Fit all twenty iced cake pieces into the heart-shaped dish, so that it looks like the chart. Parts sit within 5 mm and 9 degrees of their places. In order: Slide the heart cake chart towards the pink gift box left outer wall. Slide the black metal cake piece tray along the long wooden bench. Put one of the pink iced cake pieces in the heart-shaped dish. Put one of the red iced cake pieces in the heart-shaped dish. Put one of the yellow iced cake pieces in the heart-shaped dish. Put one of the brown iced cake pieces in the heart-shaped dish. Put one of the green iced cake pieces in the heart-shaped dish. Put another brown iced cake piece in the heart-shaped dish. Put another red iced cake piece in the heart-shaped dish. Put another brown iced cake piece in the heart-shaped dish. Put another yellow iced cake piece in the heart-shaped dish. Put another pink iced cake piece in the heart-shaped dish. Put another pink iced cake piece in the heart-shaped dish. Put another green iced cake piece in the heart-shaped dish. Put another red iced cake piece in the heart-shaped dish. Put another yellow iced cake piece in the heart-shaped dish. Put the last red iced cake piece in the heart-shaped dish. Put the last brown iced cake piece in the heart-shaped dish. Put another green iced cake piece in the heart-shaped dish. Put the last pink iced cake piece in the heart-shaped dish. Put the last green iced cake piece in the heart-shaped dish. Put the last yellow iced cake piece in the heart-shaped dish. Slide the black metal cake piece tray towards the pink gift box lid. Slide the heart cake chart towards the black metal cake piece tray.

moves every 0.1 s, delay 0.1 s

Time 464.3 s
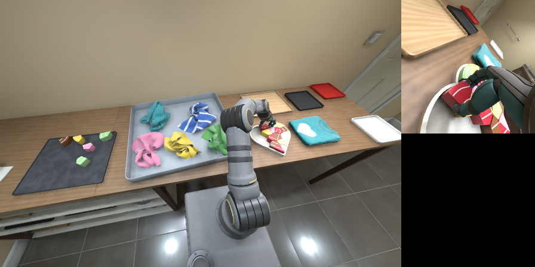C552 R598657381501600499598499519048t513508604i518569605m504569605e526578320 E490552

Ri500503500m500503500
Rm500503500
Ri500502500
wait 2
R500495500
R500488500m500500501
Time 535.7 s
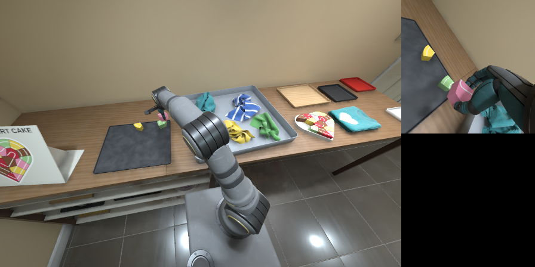C552 R446628379500600500460500592036t513514604i517562605m503563605e500561292 E490552

B499427500
B499429501
B499433501
B499438500
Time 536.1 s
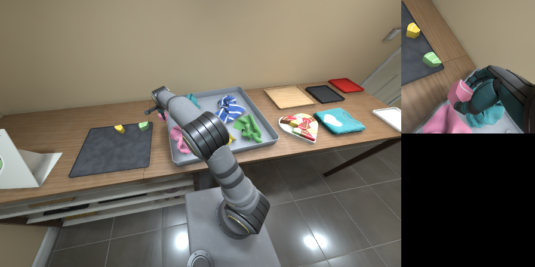C552 R446628379500600500460500592036t513514604i517562605m503563605e499561292 E490552

B499444500
B499452500
Rt501506500i500497500 B499462500
B500472500
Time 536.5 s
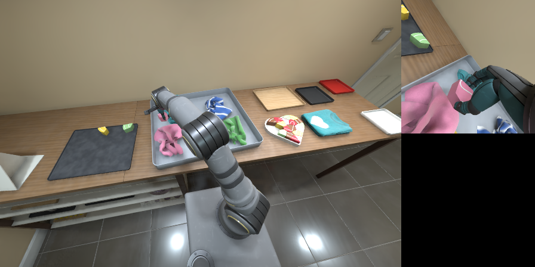C552 R446628379500600500460500592036t513514604i517562605m503563605e499561292 E490552

B500483500
hold
hold
hold
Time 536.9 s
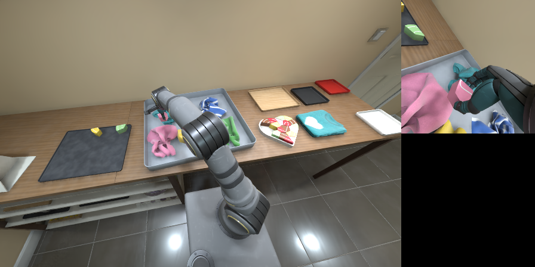C552 R446628379500600500460500592036t513514605i517562606m503563605e499561292 E490552

hold
hold
R506499500500501500500
R513500500500502500500
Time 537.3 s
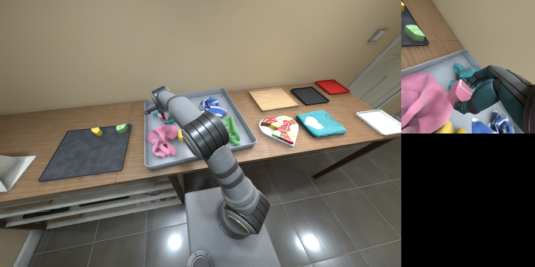C552 R446628379500600500460500592036t513514605i517562606m503563605e499561292 E490552

R526500500500505500500
R539501500500508500500
R552501501500511500500
R561501502500513500500
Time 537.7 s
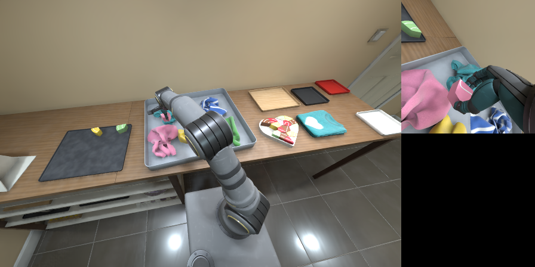C552 R452629379500600500463500593036t513514605i517562606m503563605e502559290 E490552

R567501502500514500500
R570501502500514500500
R570501503500515500500
R570502503499515500500
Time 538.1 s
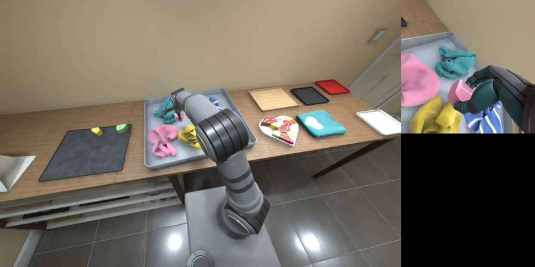C552 R471629379500600500477500597036t513514605i517562606m503563605e508554287 E490552

R570502503499515500500
R570502502499515500500
R571501503500515500500
R571501502500514500500
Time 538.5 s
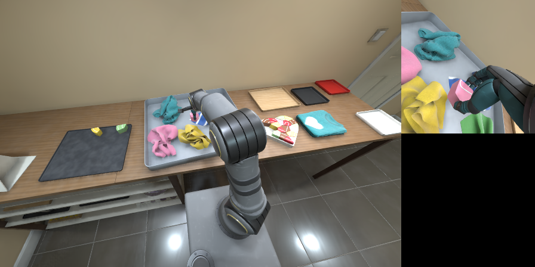C552 R492630380500600500492500600036t513514605i517562606m503563605e514551284 E490552

R571501503500514500500
R571501502500514499500
R571501503500515499500
R571501502500515499500
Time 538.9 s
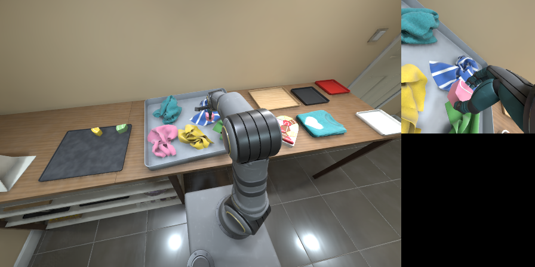C552 R513630380500600500507500600036t513514605i517562606m503563605e519550283 E490552

R571501502500515500500
R570501502500515500500t499506499
R570501502500515500500
R570501502500515500500
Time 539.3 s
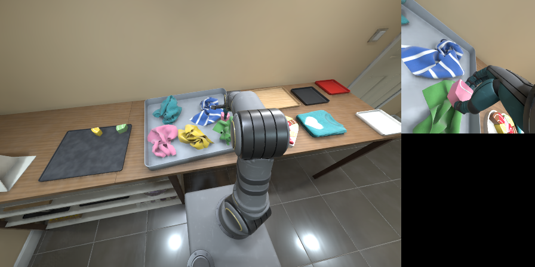C552 R535630380500600500523500597036t513514605i517562606m503563605e523550284 E490552

R570501502500515500500
R570501502500514500500
R570501502500514500500
R570502502500514500500
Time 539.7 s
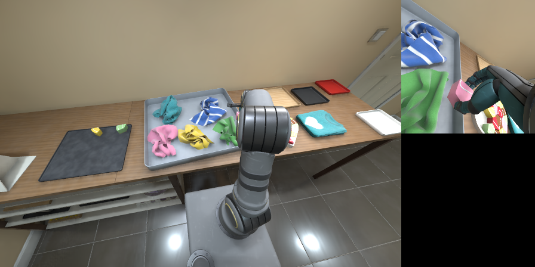C552 R556631381499600500538500593036t513514605i517562606m503563605e526551288 E490552

R570502502500515500500
R569502502500515499500
R568502502500515499500
R568501503500515499500
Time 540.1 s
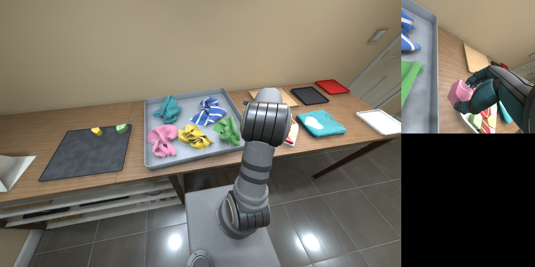C552 R577631381499600500552501586036t513514605i517562606m503563605e531554295 E490552

R569502502500514500500
R568506502501514500500e522523527
R560519501500512500500e522525527
R549533501500510499500
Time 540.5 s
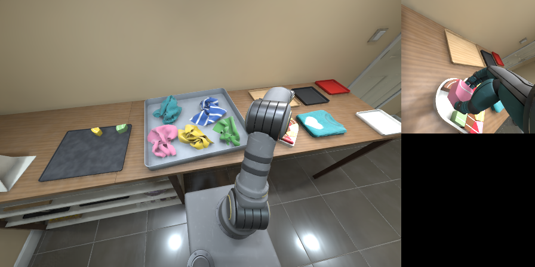C552 R598632381499600499564501577036t513514604i517562606m503563605e537559302 E490552

R532544501
R517548500500504499500
R506541500500502499500
R501531499
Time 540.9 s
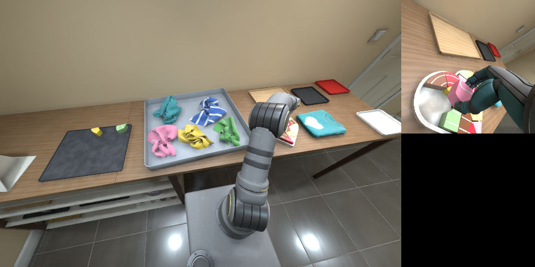C552 R611643381499600499571501571036t513514604i517562606m503563605e543567310 E490552

R500518500
hold
hold
hold
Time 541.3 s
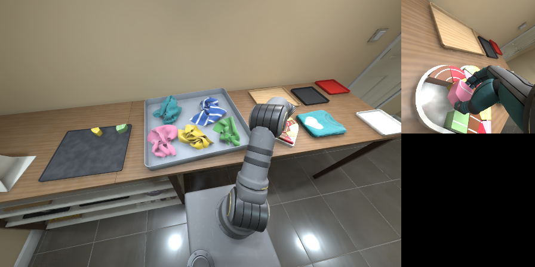C552 R611651381500600499571501570036t513514604i517562606m503563605e545570312 E490552

hold
Rt501506499
hold
hold
R499500500
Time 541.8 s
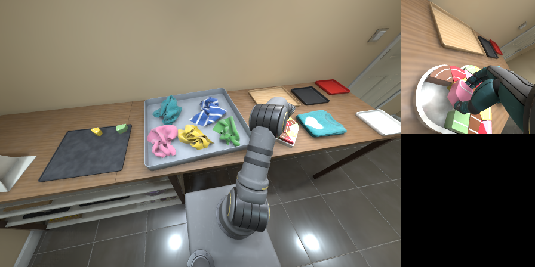C552 R611651381500600499571500570036t513514604i517562606m503563605e545570312 E490552

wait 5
R500500500
R500502500501500501500
R499503500502499501500
R499505500
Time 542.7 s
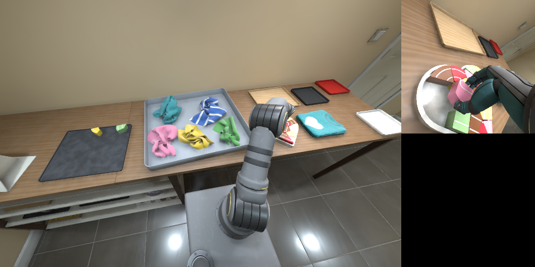C552 R611652381500600499571501570036t513514604i517562606m503563605e545570312 E490552

R499505500
R500506500
R500507500
R500507500
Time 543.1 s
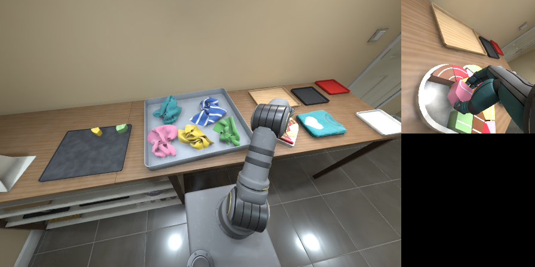C552 R611654381499600501571500571036t513514604i517562606m503563605e546570311 E490552

R500507500
R501506500
R503504499
R504503499
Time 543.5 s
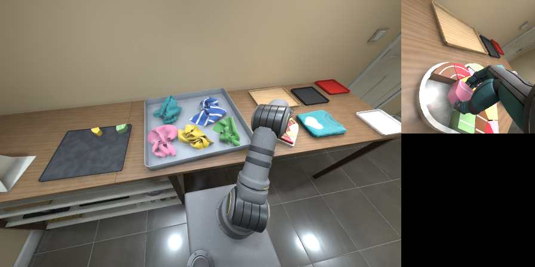C552 R611656381499600501571500571036t513514604i517562606m503563605e547571312 E490552

R504502499
R504502499
hold
hold
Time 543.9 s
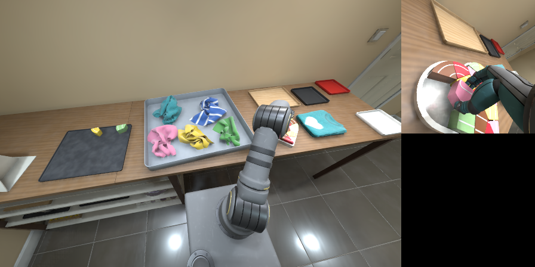C552 R612657381499600501571500571036t513514604i517562606m503563605e548571312 E490552

hold
hold
R501499499
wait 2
Rt500504500m500498500
R500500500t500501500i500499500m500499500
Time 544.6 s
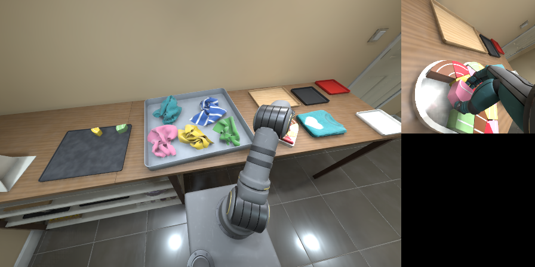C552 R612657381499600501571500571036t513514604i517562606m503563605e548571312 E490552

Rt500499500i500501500m500501500
Rt500499500i500502500
Rt500498500i500502500m500502500
Rt500498500i500503500m500503500
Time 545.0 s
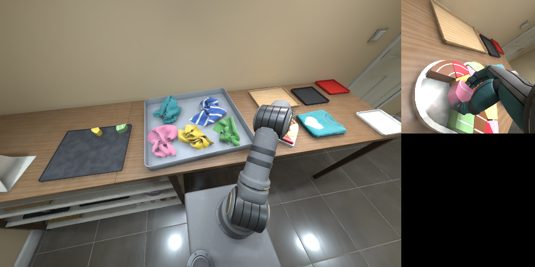C552 R613657381499600501571500571038t513512604i517563606m503564606e548571312 E490552

Rt500498500
Rt500499500i500503500m500502500
hold
Rt500501500
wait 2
R500495500
R499488500
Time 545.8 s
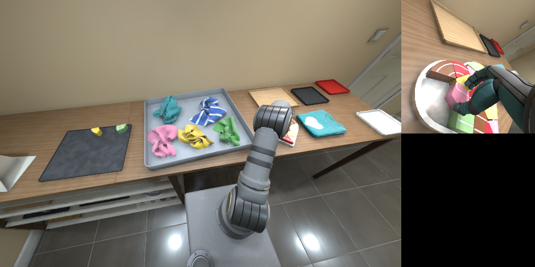C552 R613657381499600501571500571043t513511604i517567606m503567606e548571312 E490552

R496476500
R490467500500498500500
R474466501500495500500
R458470502500491500500t500499500m500501500
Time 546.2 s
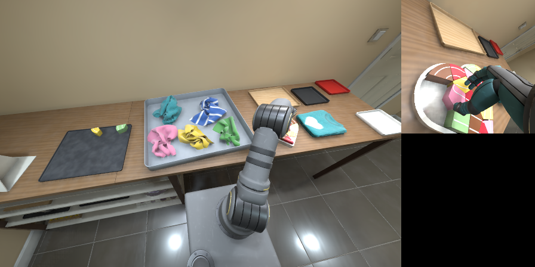C552 R612651381499600501570500571043t513511604i517567606m503567606e546569310 E490552

R445477502500488500500
R438481503500486500500i500501500
R435483502499486500500
R434484502499486500500
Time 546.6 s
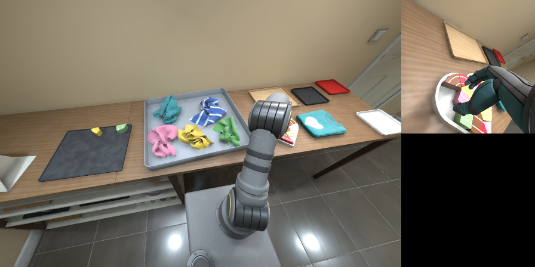C552 R598643381500600501562499578044t513511604i517567606m503568606e539561304 E490552

R434484502499486501500
R435484502499486501500
R435484503499485501500
R435484502500486500500t500499500m500501500
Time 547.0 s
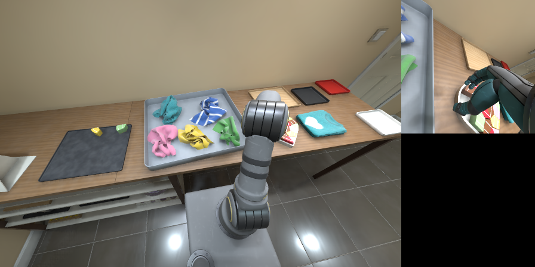C552 R578638382500600501550500587045t513511604i517568606m503568606e532556298 E490552

R435484503500486500500
R435484503500486500500i500501500
R435485503499486500500
R435485503499486500500
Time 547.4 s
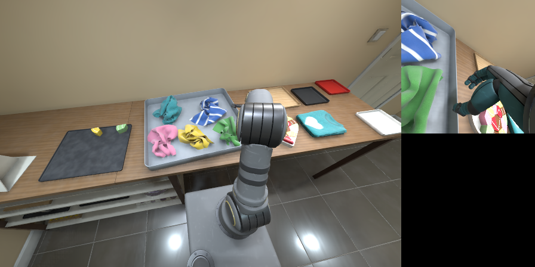C552 R558633383500600501537499593046t513510604i518568606m503569606e527552292 E490552

R434487503499485500500
R434489503500485501500t500499500m500501500
R433492502500485501500
R433495502500486501500i500501500
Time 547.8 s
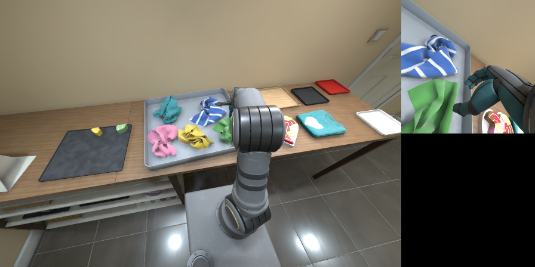C552 R537629384500600500522500598047t513510604i518569606m503569606e523551288 E490552

R432497502500486500500
R433499502500485500500
R432499503500485500500
R432500503500485501500t500499500
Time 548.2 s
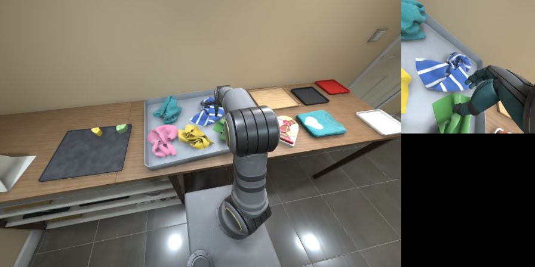C552 R517628385500600500507500600048t513509604i518570606m503570606e520551287 E490552

R432500503500485501500
R432501503500486501500m500501500
R432500502500485500500
R433499503500485500500i500501500
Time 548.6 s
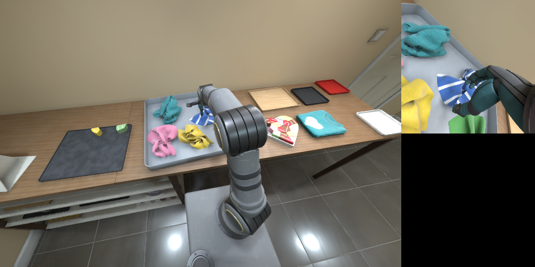C552 R496628386500600500491500600049t513509605i518570606m503570606e515553289 E490552

R433499503500485500500
R434500503500486501500e477515512
R438500502500487501500
R445500501500488501500t500499500
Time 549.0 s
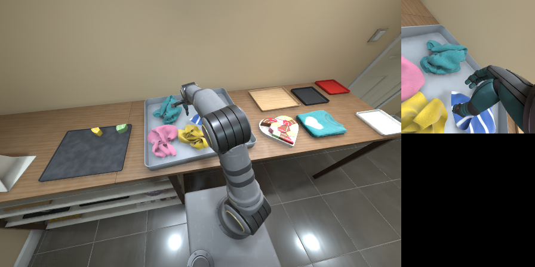C552 R475628388500600499476501597049t513508605i518570606m503570606e509557293 E490552

R458499501500490500500
R470499501
R483499501501496501500
R493499501501498501500
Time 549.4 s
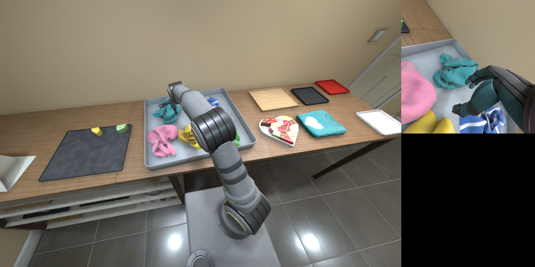C552 R460628388500600499465501594050t513508605i518570606m503570606e504561296 E490552

hold
hold
R501500500
hold
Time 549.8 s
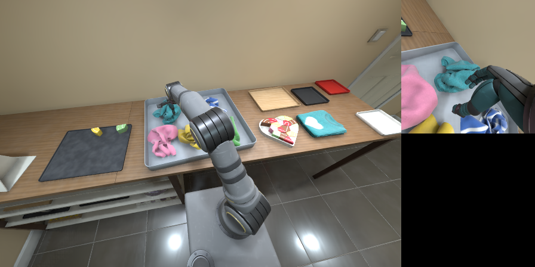C552 R458628388499600500463500593050t513508605i518570606m503570606e503562296 E490552

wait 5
R502499501 B500502500
B501510500
B503521500
B505533500
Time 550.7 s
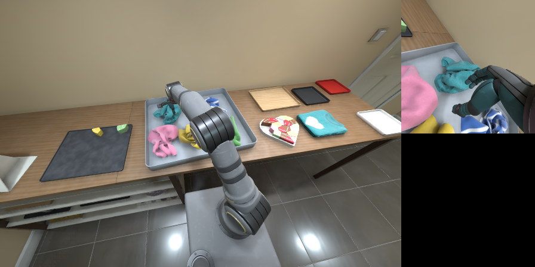C552 R458628388499600500463500593050t513508605i518570606m503570606e503562297 E490552

R498501500 B507543500
B508552500
B509559500
B509565499
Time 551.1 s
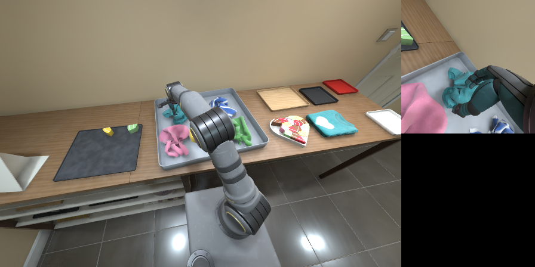C552 R458628388499600500463500593050t513508605i518570606m503570606e506562296 E490552

B510569499
B510571500
B510571500
B510568500
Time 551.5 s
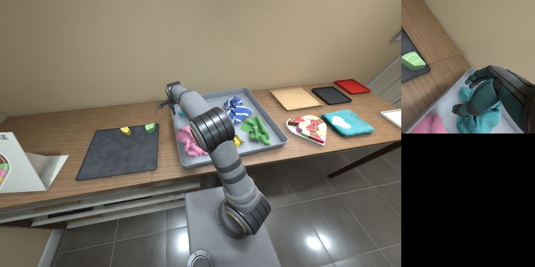C552 R459628388499600500463500593050t513508605i518570606m503570606e507562297 E490552

R501499500 B510564499
B509557500
B507550500
B505540500
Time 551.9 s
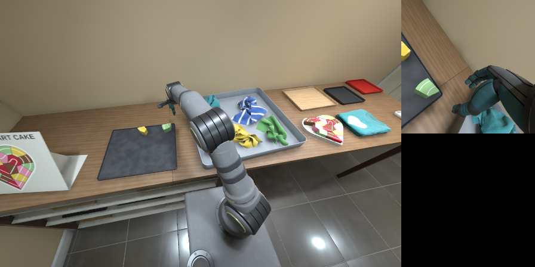C552 R459628388500600500463500593050t513508605i518570606m503570606e507561296 E490552

B504529500
B503518500
hold
hold
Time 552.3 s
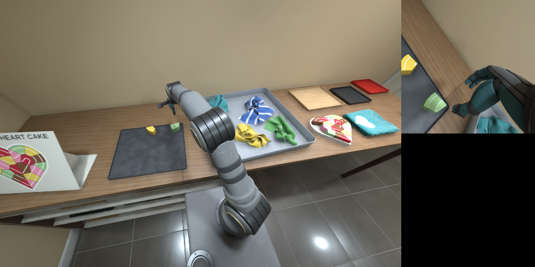C552 R459628388499600500463500593050t513508605i518570606m503570606e505561296 E490552

hold
hold
hold
hold
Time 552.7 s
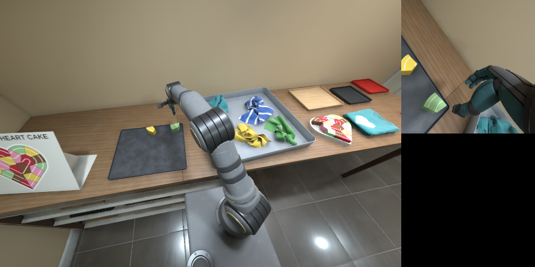C552 R459628388499600500463500593050t513508605i518570606m503570606e504562296 E490552

hold
R501503500
R500509500
R499519498
R498529497
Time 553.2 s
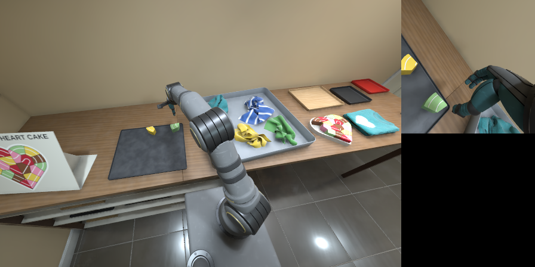C552 R458629388499600500463500593050t513508605i518570606m503570606e503562297 E490552

R498539497
R498546498
R499548499
R499544499500500500500
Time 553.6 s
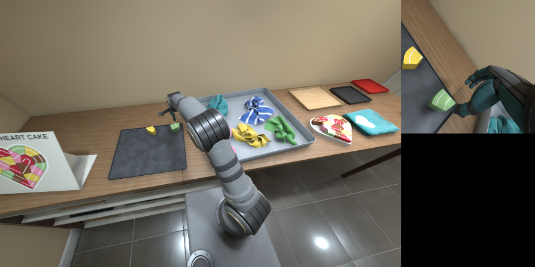C552 R457641387499600500463500593050t513508605i518570606m503570606e502564298 E490552

R500535499
R500525499
hold
hold
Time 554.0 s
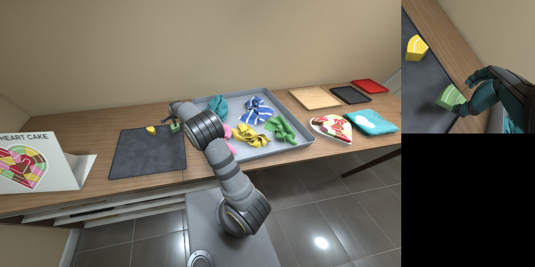C552 R457652387500600500463500593050t513508605i518570606m503570606e499568301 E490552

hold
hold
R501500500
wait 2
R501501500
R501503500500499500500
